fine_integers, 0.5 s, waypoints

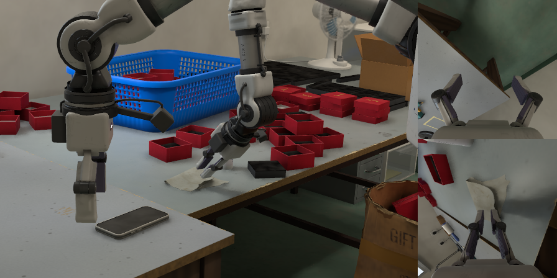R 501 -404 797, 46 -46 -76, -46 60 -65, 14. L 679 248 960, 0 0 -100, 0 100 0, 96. Camera 569 1085 1297, -5 -96 -28, -100 4 3
50076,-40403,79704,-9039,25344,-9019,1426,67931,24799,96032,4,-31399,-18,9600

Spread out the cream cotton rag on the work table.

52958,-43518,79704,949,29502,-4783,1426,68004,24702,96006,0,-31403,-21,9600
